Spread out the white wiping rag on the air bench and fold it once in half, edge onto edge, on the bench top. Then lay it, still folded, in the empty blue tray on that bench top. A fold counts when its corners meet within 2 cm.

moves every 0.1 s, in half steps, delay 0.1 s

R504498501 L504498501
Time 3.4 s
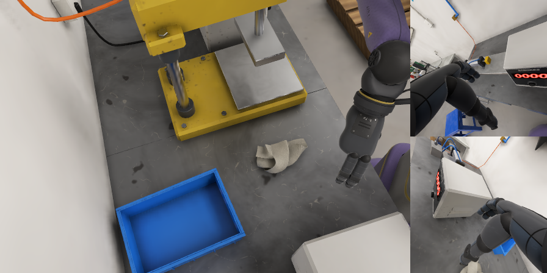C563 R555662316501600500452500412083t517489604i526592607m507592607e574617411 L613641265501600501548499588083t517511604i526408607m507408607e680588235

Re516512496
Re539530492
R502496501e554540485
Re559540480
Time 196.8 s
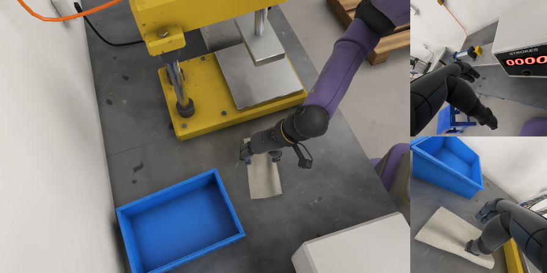C563 R513706337502600501400502503052t517507606i526574606m507574606e578646398 L612665264504600507548492587083t517511604i526408607m507408607e690648264

R502498501500480500500
hold
R502496501
hold
R504500501i500499500
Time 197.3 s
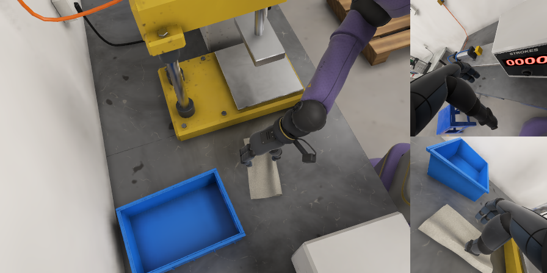C563 R513706337502600501400502494052t517507606i526574606m507574606e576644400 L612664264504600507548492587083t517511604i526408607m507408607e690648264

R509516504498500499500t501508500i500494500m500497500
R515532506t500501500i500499500m500499500
R513536506t501512499i500491499m500495500
R503530503498500501500t500498500i500501500m500501500
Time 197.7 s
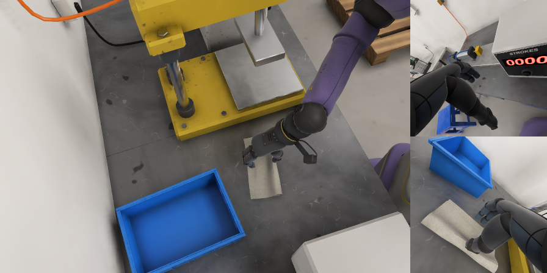C563 R515712338502600500400502494044t517511606i526571606m507571606e579646399 L612664264504600507548492587083t517511604i526408607m507408607e690648264

R498526501i500501500m500501500
R498522501t499497500i500499500m500499500
R500512500i500498500m500498500
R502502501t500504499i500495500m500495500
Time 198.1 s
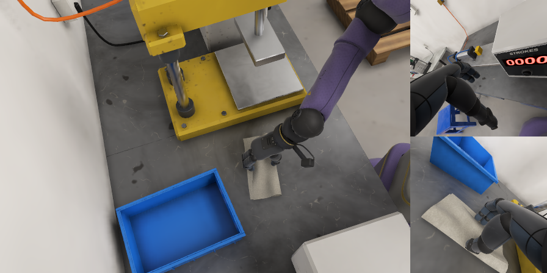C563 R514717338501600499400501494044t517510606i526569606m507569606e579647397 L612664264504600507548492587083t517511604i526408607m507408607e690648264

R504502501501500498500t501515498i500491499m500495500
Rt502529493i500481495m500490498
R503502503501500496500t504539486i500473490m500485497
Rt504531486i500475490m500486497
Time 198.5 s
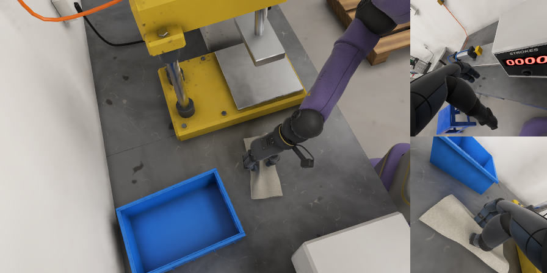C563 R514717338502600499400502494003t518537600i526555603m507555603e579647397 L612665264504600507548492587083t517511604i526408607m507408607e690648264

Rt502517493i500482493m500492499
Rt501511496i500486495
R504498501501502498500t501509497i500487496m500495500
Rt502511495i500485494m500493498
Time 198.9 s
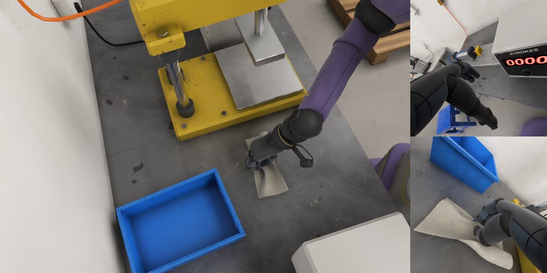C563 R514717338503600499400503495000t518540600i526552604m507552604e579647397 L612664264504600507548492587083t517511604i526408607m507408607e690648264

R502500501501500498500t502510496i500486494m500493498
Rt502513494i500484493m500492498
Rt503521488i500479489m500489496
Rt504523486i500478487m500488495
Rt504524486i500477487m500488495
